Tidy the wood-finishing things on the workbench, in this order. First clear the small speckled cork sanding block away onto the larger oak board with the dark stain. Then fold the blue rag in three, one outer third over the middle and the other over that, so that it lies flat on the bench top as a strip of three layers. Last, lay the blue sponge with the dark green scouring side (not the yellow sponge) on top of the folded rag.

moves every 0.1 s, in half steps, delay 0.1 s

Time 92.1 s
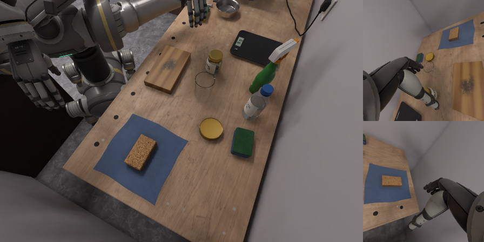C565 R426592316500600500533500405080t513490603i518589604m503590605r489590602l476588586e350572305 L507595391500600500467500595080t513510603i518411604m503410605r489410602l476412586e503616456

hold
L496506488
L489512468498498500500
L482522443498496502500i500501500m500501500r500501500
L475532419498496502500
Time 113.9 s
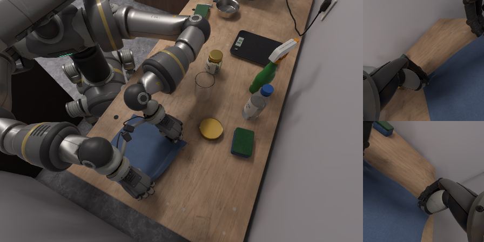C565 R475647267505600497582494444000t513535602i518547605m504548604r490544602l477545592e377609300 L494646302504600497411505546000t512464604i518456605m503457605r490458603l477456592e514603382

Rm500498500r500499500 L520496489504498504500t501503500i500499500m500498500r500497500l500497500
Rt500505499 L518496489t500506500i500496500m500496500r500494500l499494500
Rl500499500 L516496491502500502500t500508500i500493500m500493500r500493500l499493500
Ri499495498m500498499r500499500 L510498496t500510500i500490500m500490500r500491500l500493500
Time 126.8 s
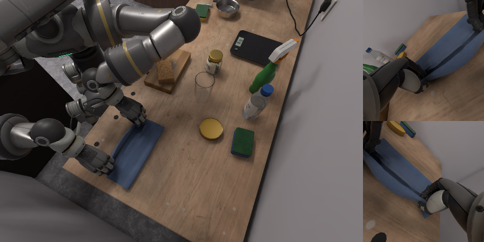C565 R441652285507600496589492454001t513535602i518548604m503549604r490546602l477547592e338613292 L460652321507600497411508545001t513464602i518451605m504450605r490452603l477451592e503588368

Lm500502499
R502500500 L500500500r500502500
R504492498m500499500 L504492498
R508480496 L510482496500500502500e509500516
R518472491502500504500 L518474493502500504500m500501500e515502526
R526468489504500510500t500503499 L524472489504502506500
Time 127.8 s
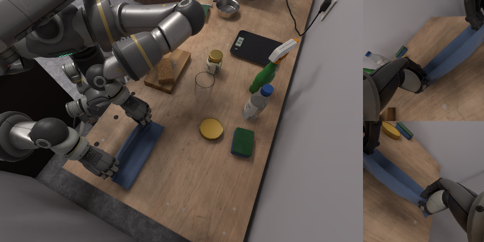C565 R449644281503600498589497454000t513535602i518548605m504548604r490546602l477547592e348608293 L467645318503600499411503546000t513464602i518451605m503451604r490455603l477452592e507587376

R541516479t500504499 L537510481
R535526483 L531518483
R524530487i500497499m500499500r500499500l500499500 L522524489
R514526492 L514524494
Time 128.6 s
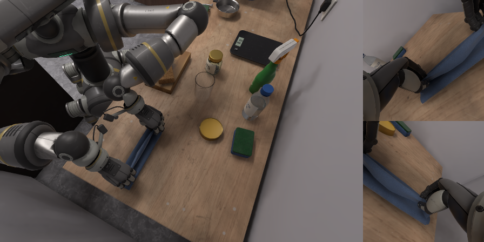C565 R459650275503600498589497454001t513535603i518548604m503548604r490546602l477547592e359611294 L477650313503600499411503546001t513465603i517451604m503451605r490453603l477451592e510591380

R500502500l500504500 Lt500505501l500497500
R502502500m500501500r500502500 L502500500m500499500r500498500l500498500
R510504496t500498500i500502500m500502500r500502500l500503500 L510502496t500503500i500498500m500498500r500498500l500498500
R520506491t500499500i500501500m500501500r500501500l500501500 L520506489t500501500i500499500m500499500l500499500
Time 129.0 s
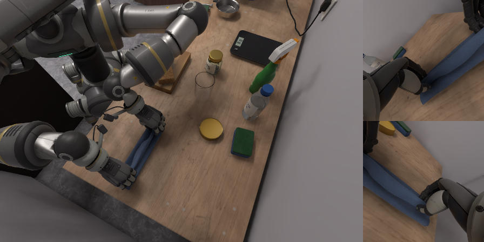C565 R459650275503600498589497454012t512527605i518552605m503551605r490552602l477553592e359611294 L477650313503600499411503546011t513472605i518448605m503449605r490448603l477446592e510591380

R528508487t500496500i500504500m500504500r500504500l500504500 L526508485t500504500i500496500m500496500r500496500l500496500
R529504485t500499500i500501500m500501500r500501500l500501500 L529506485t500501500i500499500m500499500r500499500l500499500
R531500485t500496500i500504500m500504500r500504500l500504500 L531502485t500504500i500496500m500496500r500496500l500496500
R533500483t501499500i500501500m500501500r500501500l500501500 L533500483t500501500i500499500m500499500r500499500l500499500
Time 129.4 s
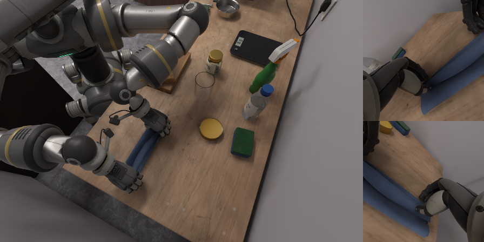C565 R465651273503600498589497454017t512524605i518555605m503554605r490555602l477557592e365612295 L482651310503600499411503546017t512475605i518445605m503446605r490445603l477444592e511592381

R533498483t501496500i500504500m500504500r500504500l500504500 L533496483t500504500i500496500m500496500r500496500l500496500
R529490483t500499500i499500500m500501500r500501500l500501500 L531490485t500501500i500499500m500499500r500499500l500499500
R524476487t500496500i500503500m500504500r500504500l500504500 L524478487t500504500i500496500m500496500r500496500l500496500e502502506
R516470493t500494500i500505500m500506500r500505500l500505500 L516470491t500506500i500495500m500494500r500495500l500495500
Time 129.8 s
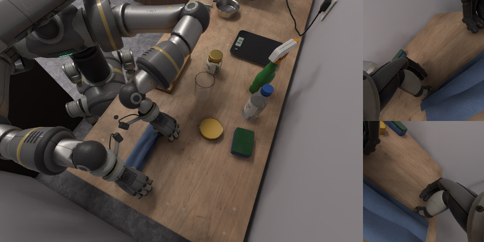C565 R472650269503600498589497454023t513522605i518557605m503557605r490558602l477559592e373612298 L489650306503600499411503546023t512478605i518443605m503443605r490442603l477441592e512593383

R508480498m500505500 L508480496m500495500
L502492500
hold
hold
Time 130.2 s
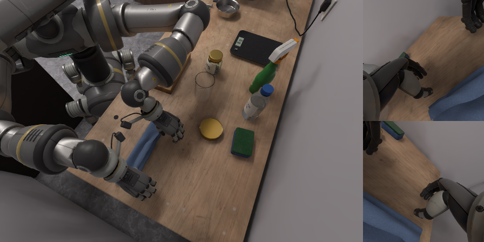C565 R474646268503600498589497454033t513516605i518562605m503562605r490563602l477564592e376610299 L491646305503600499411503546033t512483605i518438605m503438605r490437603l477436592e512592384

hold
R482498509 L484498507
R465498517 L469498515
R453496522 L459496519
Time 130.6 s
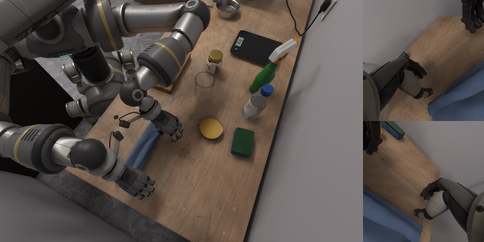C565 R471646269503600498589497454034t513516605i518562605m503562605r490563602l477564592e374610298 L489646306503600499411503546033t512484605i518438605m503438605r490437603l477436592e512592383

R455496524 L459496521
R461498519e454488488 L463498519
R467498515 L471498515
R480500511 L482498509
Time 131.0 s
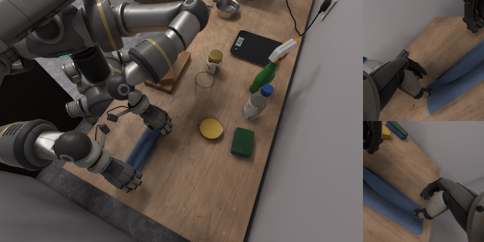C565 R462645274503600498589496454034t513516605i518562605m503562605r490563602l477564592e363609295 L481645311503600499411503546033t512484605i518438605m503438605r490437603l477436592e511590382

hold
R500500500
L500502500
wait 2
R494504502t500503500i500498500m500498500r500498500l500499500 L496504500t500497500i500502500m500502500r500503499l500501500
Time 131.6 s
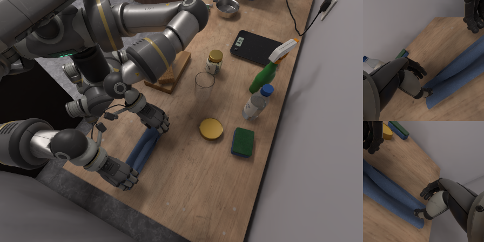C565 R460645275503600498589497454034t513516605i518562605m503562605r490563602l477564592e360608294 L479645311503600499411503546033t512484605i518438605m503438605r490437603l477436592e510590381

R490508502t500505500m500499500r500495500l500496500 L492508500t501496500m500501500r500505499l500504500
R488510502t501515497i500493499m500496499r500494500l500494500 L490510500t501486497i500507499m500504499r500506500l500506500
R490510502t500503500i500497500m500497500r500498500l500499500 L490510500t500497500i500503500m500503500r500502500l500501500
R490510502500500498500t500503500i500495500m500495500r500497500l500498500 L490510502t500497500i500505500m500505500r500503500l500503500
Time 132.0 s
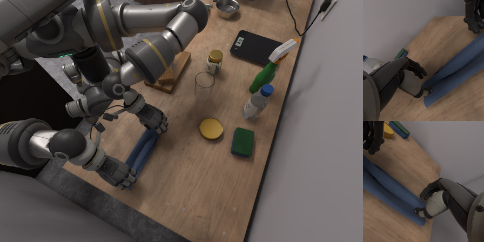C565 R459646275503600498589497454026t513522604i518559605m503561605r490559602l477561592e358609294 L478646311503600499411503546026t513479604i518440605m503439605r490442602l477439592e510590380

R492512502t499500501i500496500m500496500r500495500l500495500 L492512502t500500501i500504500m500504500r500505500l500505500
R494518502t500502500i500495500m500495500l500495500 L496516500t500498501i500505500m500505500l500505500
R498520500t500501500i500499500m500499500l501496500 L498520500t500499500i500501500m500501500l500504500
R500518500t501510497i500495499m500497499 L500518500t501491498i500505499m500503500r500505500l500505500
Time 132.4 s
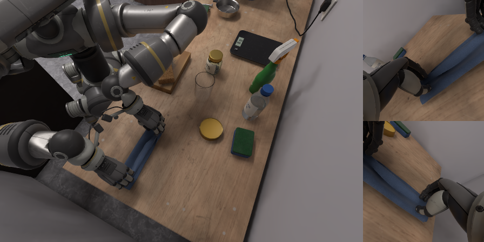C565 R457649276504600498589496454017t513525604i518554605m503555605r490554602l476556592e356610293 L476649312503600499411503546017t513475604i518446605m503445605r490446602l477444592e509590378

R500514500t500501500i500499500m500498500 L500512500498500498500t500499500i500501500m500501500r499500500l500501500
R500508500t500503500i500498500m500499500r500497500l500496500 L500508500t500499500r500501500l500502500
R500504498t500506498i499496499m500498499r500495500l500495500 L500504500500500500500t500495498i500503499m500502499r500503500l500503500
Rt501511496i499493498m500496499r500495500l500495500 Lt501490497i499505498m500503499l500504500
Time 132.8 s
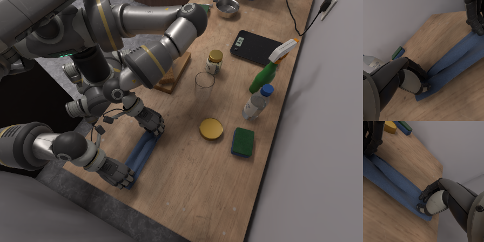C565 R457652276504600498589496454010t513529604i518551605m503553605r490552602l477554592e356612293 L476652312504600498411504546012t513472604i518448605m503447605r489448602l477447592e509592378

R500502500t500507498i500495499m500497500r500496500l500496500 L500502500t500493498i499504499
Rt500500501i500499500m500499500 Lt500498500i500501500m500501500
Rt499490503i500506501m500502501r500505500l500505500 Lr500501500l499501500
Rl500505500 Lt500502501r500501500
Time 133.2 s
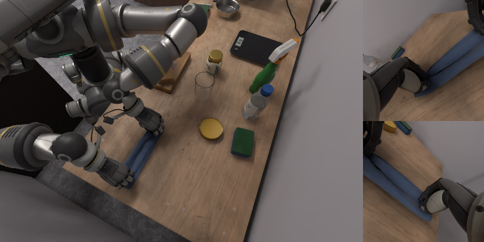C565 R457653275504600498589496454000t513536602i517547604m503550604r490547602l477548592e356612293 L476652312503600499411504546002t513465602i517452604m503449604r490452602l477451592e509592378

Rl500505500 Lt499503501i500499501r500502500l500501500
Rt500495501 Lt499504501l500501500
Rt500496501
Rt500496501 Li500499500m500500501l500501500
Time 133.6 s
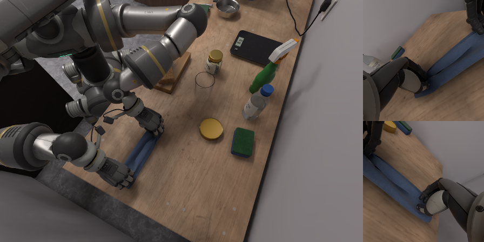C565 R457652275504600498589496454010t513529604i517552605m503551605r490552602l477554592e356612293 L476652312503600499411504546005t513468603i518451605m503449604r490454602l477452592e509592378

Rt500496501m500501500 Lt500502501
Rt500496501
R500502500m500502501
R500504500500500502500t499495501i500501501m500503501r500501500l500501500 L500504498500500502500r500501500l500501500
Rt499493501i500503501m500505501r500503500l500503500 Lt500501500m500499500r500499500l500499500
R500504500502500502500t499494501i500501500m500503501r500501500l500501500 L502504500502500502500m500499500r500497500l500497500
R500506500t499491501i501504500m500506501r500504500l500504500 Lt500505500i500496500m500497500r500493500l499493500
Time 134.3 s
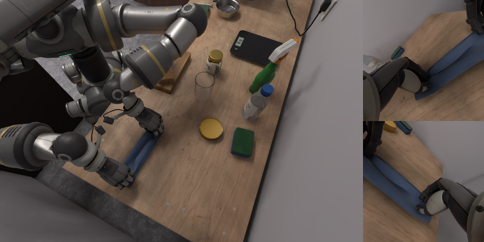C565 R457652275503600498589496454014t513526604i517553605m503553605r490553602l477555592e356612293 L476652312503600498411503546007t513470604i518451605m503449605r490455602l477453592e509592378

R500506500500500502500t500493501i501502500m500503500r500501500l500501500 Lt500506501i500494501m500496501r500491500l500494500
Rt500490500i501505500m500505500r500503500l500503499 Lt500507501i500494501m500496501l500494500
R500506500500500502500i500504500m500504500 L500504500500500502500t500507501i500494501m500495501l500496500
Rt500489500i500506500m500505500r500503500l500503500 Lt500508501i500494501m500494501r500497500l500495500
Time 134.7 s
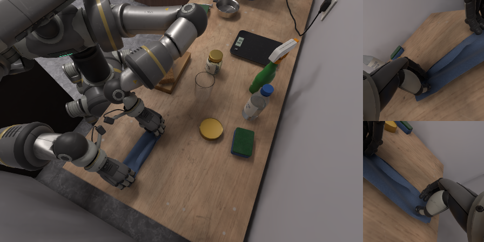C565 R457652276502600498589497454020t513523604i518556605m503557605r490556602l477558592e357612293 L476652312502600499411502546013t513473604i517447605m504447605r490446602l477446592e509592378

R500504498502500502500t500490501i500505500m500505500r500503500 L502504500502500502500t500508500i500493500m500493500r500497500
Rt500488500i500504500m500504500r500505500l500505500 Lt500508500i500493500l500497500
Rt499487500i500504500m500504500r500506500l500506500 Lt500510500i500490500m500492500r500495500l500495500
Rm500502500r500505500 Lt500513500i500487500m500489500r500492500l500492500
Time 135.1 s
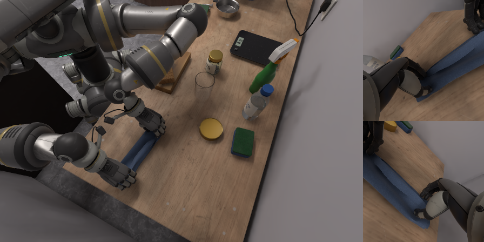C565 R457653275501600500589499454034t513515604i518562605m503563605r490560602l477561592e357612293 L476653312501600500411501546024t513479604i517443605m504441605r490442602l477441592e510592378

R500504500 Lt500513500i501488500m500489500
Rt499496500 Lt500512500r500496500
Rt499499500 L500502500i500502501m500501501
Rt500501500 Lt500491500i499504500m500502500r500502500l500502500
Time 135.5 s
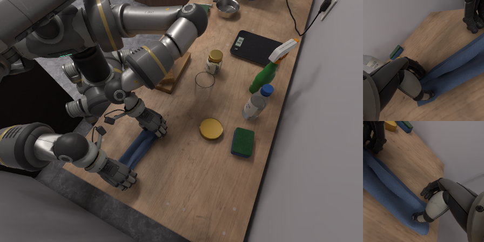C565 R457653275501600500589499454046t512506604i518565605m503565605r490565602l477566592e357612293 L476653312501600500411501546048t513491604i518430605m503430605r490435602l477433592e510592378

Rt500503500 Lt501477497i499510499m500505499
Rt500504500 Lt502467493i500514498m500507499
Rt500505500 Lt502471492i500513498m500508499r500501500l500501500
Rt500506500 Lt501487497i500508499r500504500l500504500
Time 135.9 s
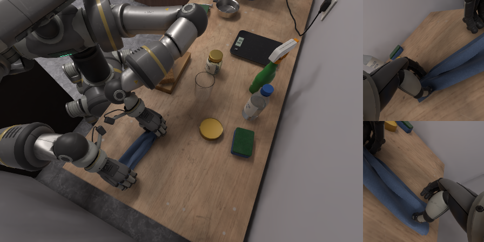C565 R457653276501600500589499454045t512507604i518565605m503565605r490565602l477566592e357612293 L476653312501600500411501546024t514474602i517439604m504435604r490437602l477435592e510592378

Rt500507500 Lt500498501m500505500r500507500l500507500
Rt500507500 Lt499505503i500501500r500507500l500507500
Lt499506503r500505500l500505500
Rt500505500 Lt499506503i500500501r500504500l500504500
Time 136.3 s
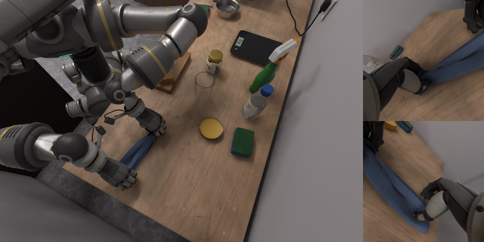C565 R457653276501600500589499454040t512512604i518565605m503565605r490565602l477566592e357612293 L476653312501600500411501546007t514463600i517445604m504442604r490443602l477441592e510592378

Lt499505502i500499501
Lm500500501r500502500
Lt500503501r500502500l500502500
Lt500503501
Rt501502501 Lt500504501i500499500r500499500l500499500
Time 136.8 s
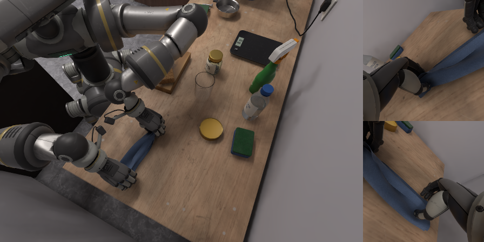C565 R457653276501600500589499454037t512515604i518565605m503565605r490565602l477566592e357612293 L476653312501600500411501546014t513470603i517444605m504442605r490447602l477446592e510592378

L498502500t500509501i500494501m500496500r500493500l499493500
L496502502i500497501m500499500r500494500l500494500
Rt501501500 L496502502t500510500i500495500m500496500r500492500l500492500
L496502500t500506501i500499500m500499500r500497500l500497500
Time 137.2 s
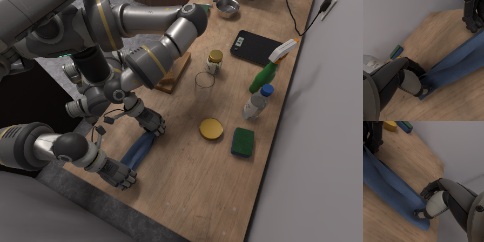C565 R457652276501600500589499454037t512515605i518565605m503565605r490565602l477566592e357612293 L476653312501600500411501546024t513477604i517440606m503440605r490442602l477440592e510592378

R502504500 L496502500t500509500i500496500m500496500r500495500l500495500
R500498500t501499499i500502500m500502500r500502500l500502500 L496498502t500506500i500499500m500499500r500498500l500498500
R500494500t501498499 L496494502t500509500i500496500m500496500r500495500l500495500e502502502
R500486500l500502500 L498484500t500505500i500499500m500498500r500498500l500498500e500500502
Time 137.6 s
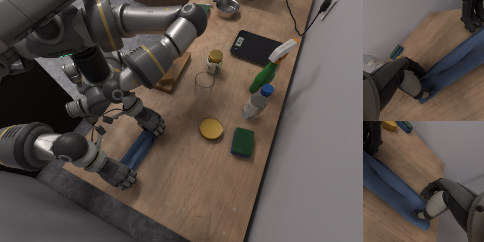C565 R457652275501600500589499454038t513515605i518565605m503566605r490566602l476567592e357611293 L475653312501600500411501546035t513485604i518438605m503437605r490437602l477435592e509592378

R498476502t500498500 L500474500t500504500i500495500m500495500r500496500l500496499
R494470502t499498500 L500468500t500500501i500497500m500497500
R492470502 L500468500t500503500i500494500m500495500r500495500l500494500
R496476502 L500474498t500506500i500493500m500493500r500492500l500494500
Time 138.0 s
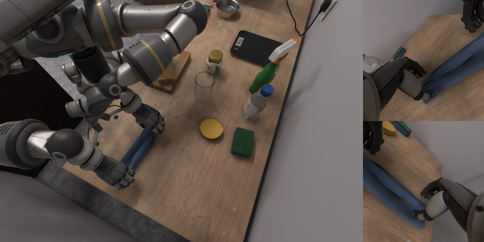C565 R456647276501600499589499454041t513512604i518566605m503567605r490567602l476568592e356609294 L475647312501600500411501546043t512489605i518433605m503433605r490433602l477431591e509590379

R498486502 L500486500t500507500i500492500m500492500r500492500l500495500
R500494500
Lt500503500l500499500
Ll500498499
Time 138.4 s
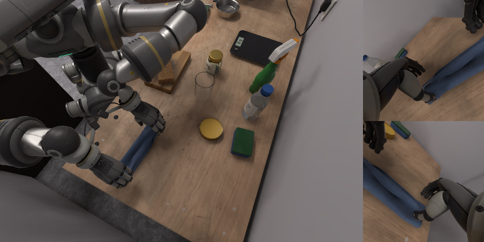C565 R456644276501600499589499454042t512512604i518566605m503567605r490567602l476568592e356607294 L475644312501600500411501546058t512496605i518425606m503425605r489425602l477425592e509589379

hold
hold
R500502500 L504502502t500497500i500503500m500503500r500503500l499501500
L506502504i500501500m500501500r500505500l499503500
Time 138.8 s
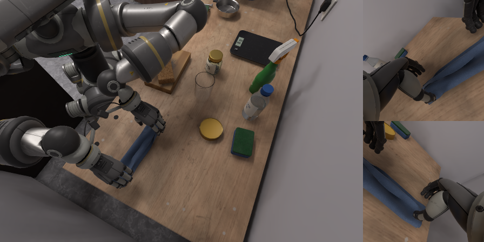C565 R456644276501600499589499454042t512512604i518566605m503567605r490567602l476568592e356607294 L475644312501600500411501546059t512497605i518425606m503424605r489424602l478426592e509589379

L508504506t500492500i500503500m500502500r500505500l499502500
L508504506t500498500m500502500r500501500l499499499
L508504506t500497500i500504500m500505500r500503500l499499499
L508504506t500496500i500505500m500506500r500505500l499500498
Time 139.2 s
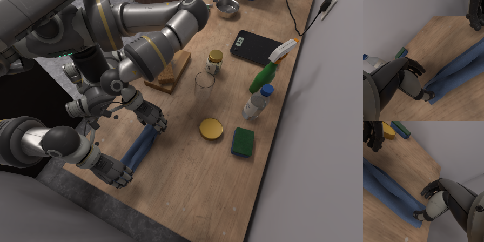C565 R456644276501600499589499454042t512512604i518566605m503567605r490567602l476568592e356607294 L476645314501600500411501546051t512491605i518428605m503427605r489429602l478431593e510589381

L508504506m500505500l499504498
L508504506t500495500i500505500m500506500r500505500l500505498
L506504506t500496500i500505500m500505500r500505500l500501499
L506506506t500496500i500505500m500505500r500505500l500503500
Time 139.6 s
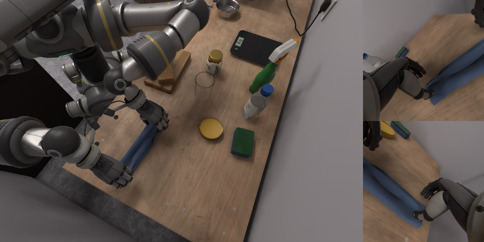C565 R456644276501600499589499454042t512512604i518566605m503567605r490567602l476568592e356607294 L478646315501600500411501546040t513487605i518434606m503434605r490435602l477435591e511590383

L504510504t500496500i500506500m500505500r500505500l500503500
L502514502t500496500i500505500m500504500
L500516500i500502500m500501500l500502500
L500516500t500492498i500504499m500502499
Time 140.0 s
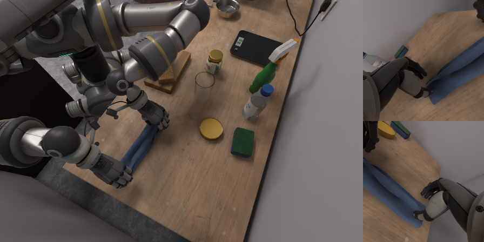C565 R456644276501600500589499454042t512512604i518566605m503567605r490567602l476568592e356607294 L479648316501600500411501546029t513482605i517440606m503440605r490440602l477438591e511591384

L500512500t500499500i500501500m500501500
hold
L500502500
Lt500501500
hold
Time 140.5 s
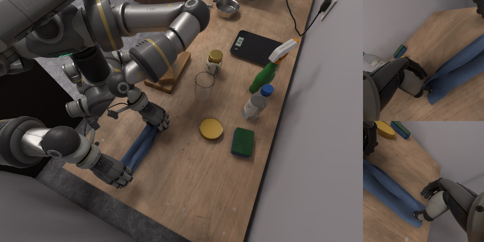C565 R456644276501600499589499454042t512512604i518566605m503567605r490567602l476568592e356607294 L479650316501600500411501546027t513481605i517441606m503441605r490441602l477439592e512592384

hold
Lt500499500i500501500r500503500l500503500
L500502500t500494499i500504499m500502499r500506500l500506500
Lt500499500i500502500m500502500r500502500l500501500
Lm500501500r500501500l500501500
Lt500497500i500502500r500503500l500503500
Lt500500501i500501500m500501500r500500499l500501500
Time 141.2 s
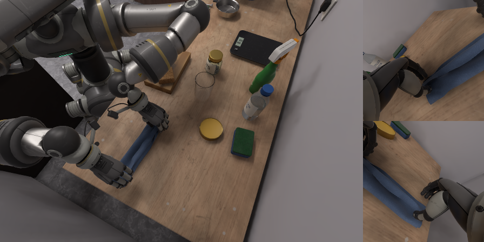C565 R456644276501600500589499454042t512512604i518566605m503567605r490567602l476568592e356607294 L479650316501600500411501546023t512478604i517443605m504443605r490444603l477442592e512592384

Lt500499500i500501500r500501500l500501500
Lt500495499i500504500m500502500r500503500l500503500
Lt500497500i500502500m500502500r500501500l500501500
L502502498t500498500m500501500r500502500l500502500
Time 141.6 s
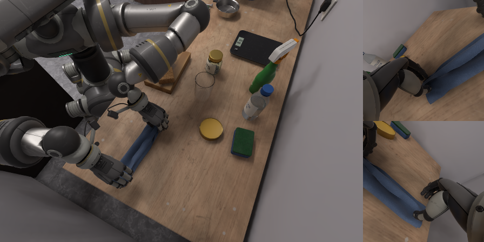C565 R456644276501600499589499454042t512512604i518566605m503567605r490567602l476568592e356607294 L479650316501600500411501546017t513475604i517446605m504444605r490447602l477445592e512592384

Lt501494499i500503499m500502500r500503500l500503500
Lt500501500i500501500m500499500r500499500l500499500
Lt500500501i500501500m500501500r500500499l499500500
Lt500502500i500499500
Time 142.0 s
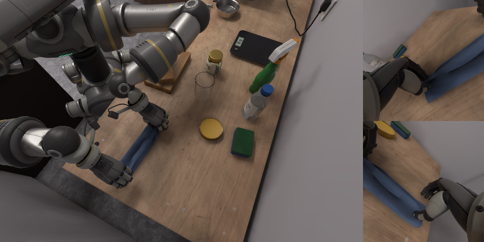C565 R456644276501600500589499454042t512512604i518566605m503567605r490567602l476568592e356607294 L479650315501600500411501546013t513473604i517448605m504445605r490448602l477446592e512592383

Lt500496499i500502500m500502500r500504500l500504500
Lt501492497i500504499m500503499r500504501l500505500
Lt500498500i500502500m500502500r500501501l500501500
Lt500503501i500499500m500499500r500501500l500501500
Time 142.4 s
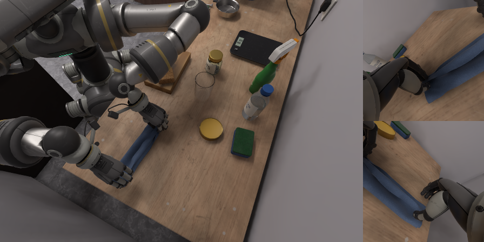C565 R456644276501600500589499454042t512512604i518566605m503567605r490567602l476568592e356607294 L479650315501600500411501546007t513469603i517451605m504447605r490451602l477450592e512592383

Lt499500500i500501500m499500500r500502500l500502500
Lt500496499i500503500m500501500
Lr500502500
Lt501496499i500502499m500502500
Li500502499r500502500l500501500
